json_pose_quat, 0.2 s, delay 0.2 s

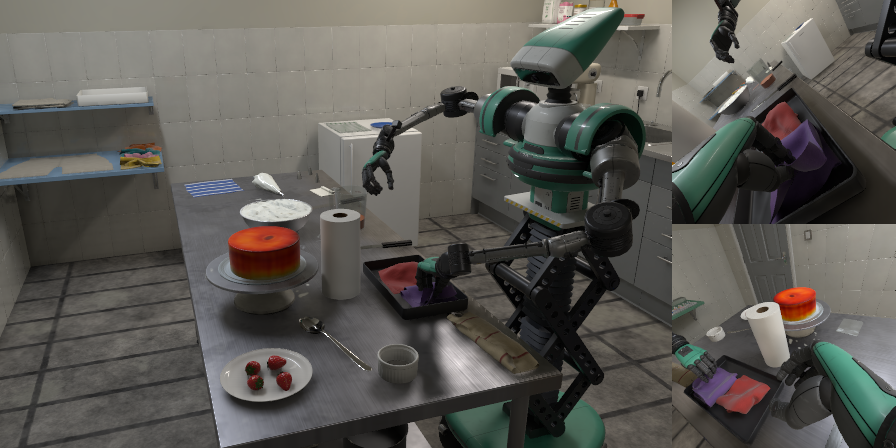R 423 -261 1076, -12 71 -69, 99 17 0, 26, tips 15 26 124, 21 67 125, 4 67 125, -12 68 122, -28 70 109. L 431 103 887, -3 -29 -96, 8 95 -29, 0, tips 13 -39 125, 23 -50 126, 4 -50 126, -13 -47 122, -28 -49 110. Base. Camera 1147 1363 1594, -31 -89 -34, -94 33 -1
{"right": {"position": [0.423, -0.261, 1.076], "rotation": [0.300, -0.593, -0.703, -0.253], "gripper": 0.026, "thumb": [0.015, 0.026, 0.124], "index": [0.021, 0.067, 0.125], "middle": [0.004, 0.067, 0.125], "ring": [-0.012, 0.068, 0.122], "little": [-0.028, 0.070, 0.109]}, "left": {"position": [0.431, 0.103, 0.887], "rotation": [0.007, -0.041, -0.988, 0.147], "gripper": 0.000, "thumb": [0.013, -0.039, 0.125], "index": [0.023, -0.050, 0.126], "middle": [0.004, -0.050, 0.126], "ring": [-0.013, -0.047, 0.122], "little": [-0.028, -0.049, 0.110]}, "base": [0.000, 0.000, 0.000]}

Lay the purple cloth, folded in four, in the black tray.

{"right": {"thumb": [0.015, 0.026, 0.125], "middle": [0.005, 0.068, 0.125]}, "left": {"position": [0.429, 0.100, 0.875], "rotation": [0.005, -0.037, -0.983, 0.178], "thumb": [0.018, -0.062, 0.116], "index": [0.020, -0.036, 0.120], "middle": [0.005, -0.043, 0.122], "little": [-0.027, -0.050, 0.110]}}
